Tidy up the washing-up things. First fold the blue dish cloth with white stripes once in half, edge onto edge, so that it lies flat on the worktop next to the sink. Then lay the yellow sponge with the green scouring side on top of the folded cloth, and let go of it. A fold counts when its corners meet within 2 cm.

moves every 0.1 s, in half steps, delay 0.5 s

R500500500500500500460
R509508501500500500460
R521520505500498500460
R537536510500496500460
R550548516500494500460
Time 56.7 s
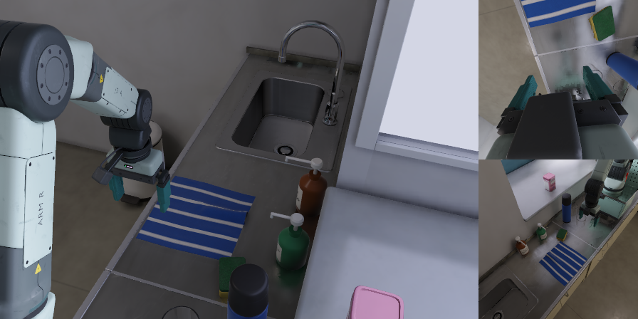C540 R454669419500600500595500470094e443557358

R562560521500492500468
R571568522500492500500
R573572521500492500500
R576574522502492499500
R576574522502492499500
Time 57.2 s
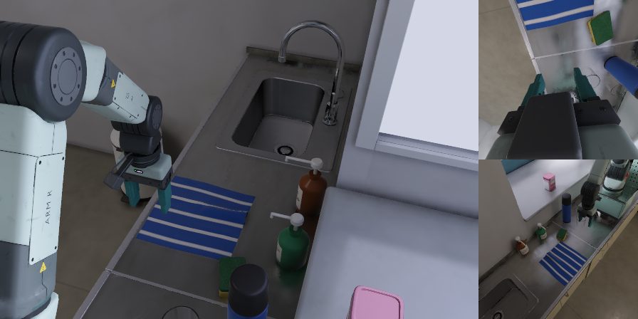C540 R461675421500600500596500472045e447561363

R576574522502490499500
R576574522500490500500
R576572522500492500500
R562568519499494498500
R545566514501496497500
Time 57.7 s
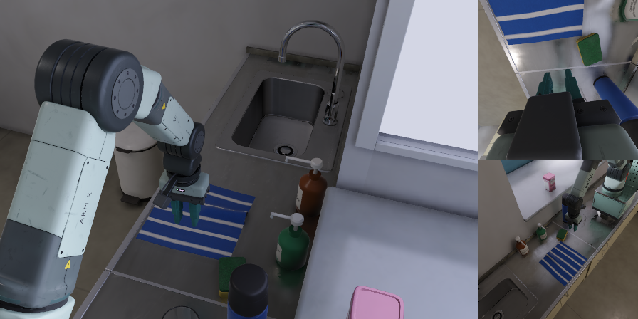C540 R480694427500600500598500479028e460574376

R524558508502496499500
R511546502
R501528502
R500512500
hold
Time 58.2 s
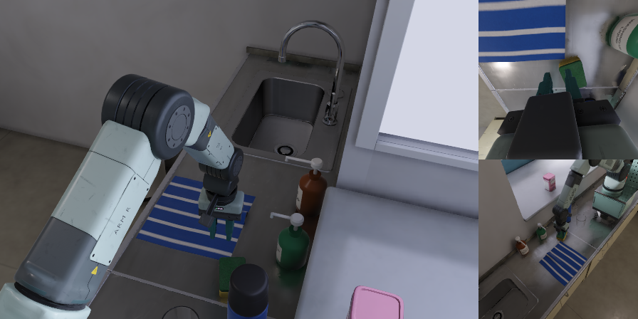C540 R497712432500600499599500486028e473592384

hold
R500502500
R500518500
R500534500
R503544501
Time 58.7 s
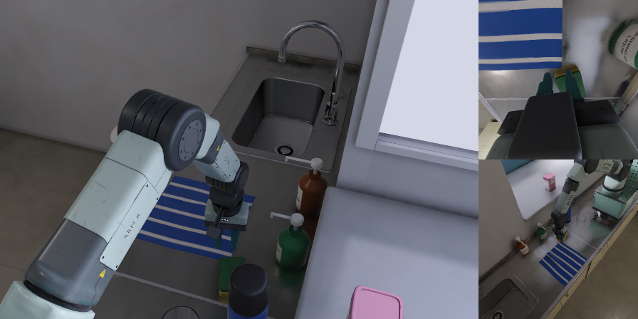C540 R498719432500600500599500487028e475597386

R503544501
R502542499
R503532501
R503518501
hold
hold
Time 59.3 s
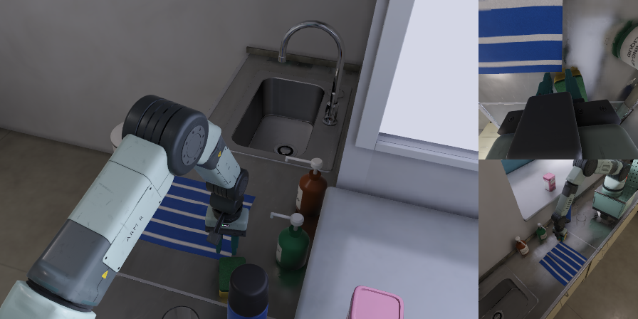C540 R498726433500600500599500487028e477603389

hold
R500504500
R500506500
hold
hold
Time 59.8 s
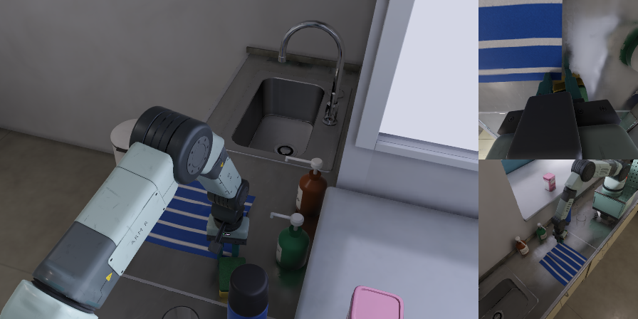C540 R499731433500600500599500487028e478606390

hold
R500504500
R500506500
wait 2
R496504499500500500472
R492502501
R488502502
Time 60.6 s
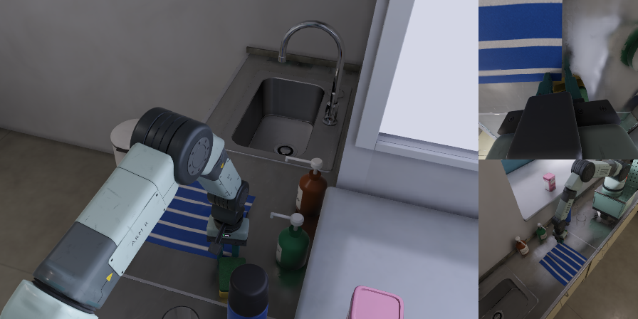C540 R499732433500600500599500487028e478607390

R490502501
R492502501
R494504500
hold
hold
hold
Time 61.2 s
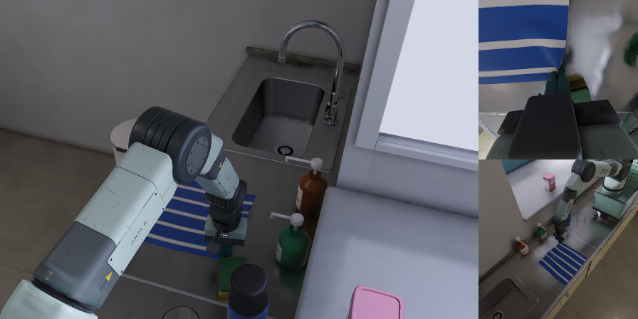C540 R497732433500600500599500487002e477607390

R494484500500502500500
R486462503500506500500
R479438507500508500500
R469426509500510500500
R452422515500512500500
R433426521498514501500
R420440526498516501500
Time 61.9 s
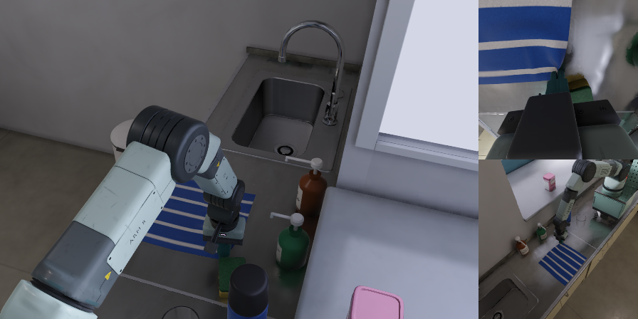C540 R496730433500600500599500486002e475604390

R413458529498516501500
R407486531500518500500
R407514531500520500500
R416542527500518500500
R420558526500516500500
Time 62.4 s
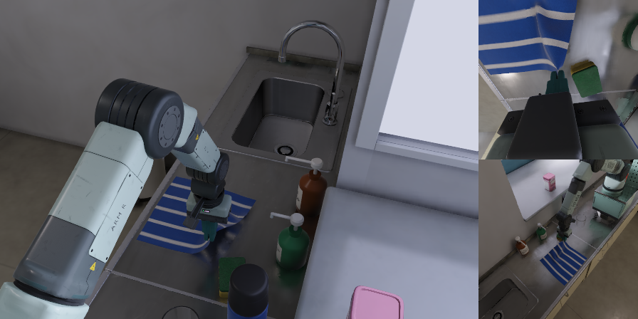C540 R484712437500600500597500476002e463590388

R430562523500514500500
R439558519502514499500
R450552515
R460544512501504502500
R468536511
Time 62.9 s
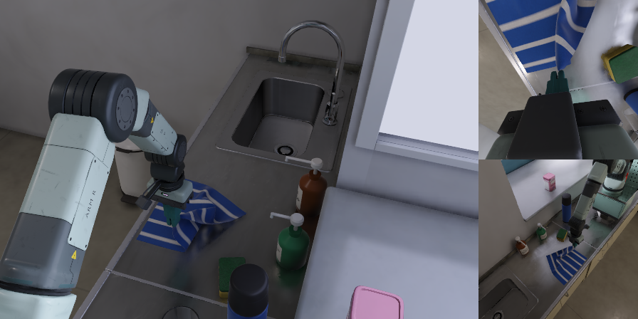C540 R461714444500600500592500460002e447594394

R478528510
R487516505
R496506501
hold
hold
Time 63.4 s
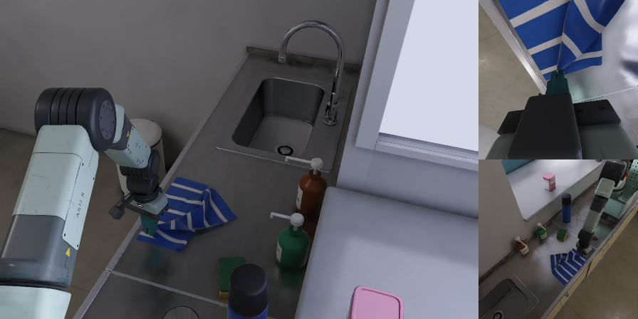C540 R448727449500600500588500453002e439604400

R492500494
R485500493
R487498494
hold
hold
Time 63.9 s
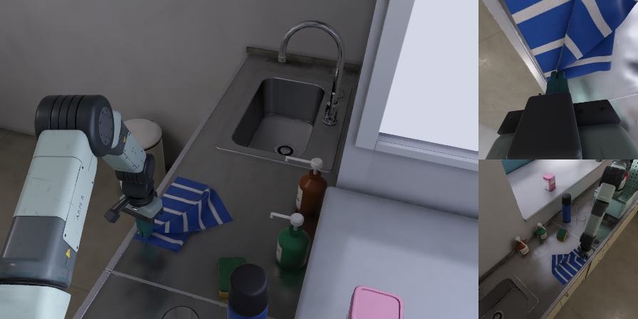C540 R445730450500600500588500453002e438606401

hold
R500500500500500500526
R500498500
R500494500
R500486500
R500470500
R503454501
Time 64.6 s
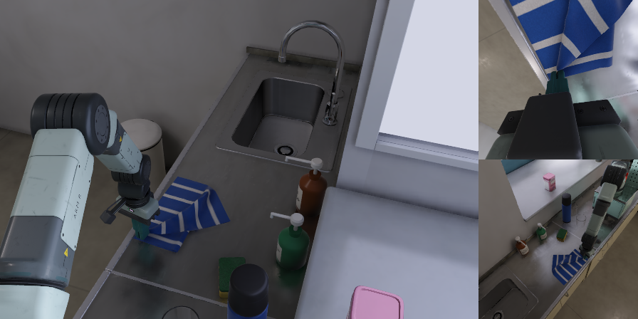C540 R443730449500600500588500453002e437605400

R508438504500502500500
R519432506499506498500
R544448512499516498500
R569472520500528500500
R588492526500536500500
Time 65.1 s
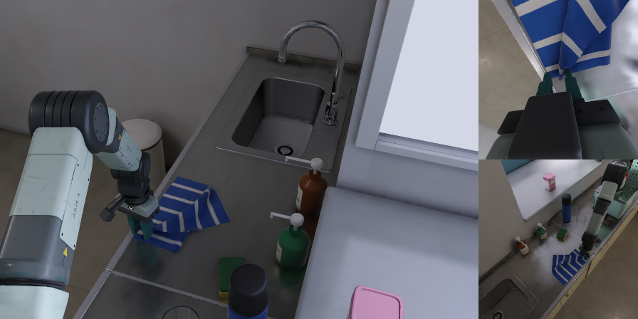C540 R443725448500600500588500453028e437601399

R591498530500538500500
R592500527500538500500
R595500528500538500500
R593500529500536500500
R593502529500536500500
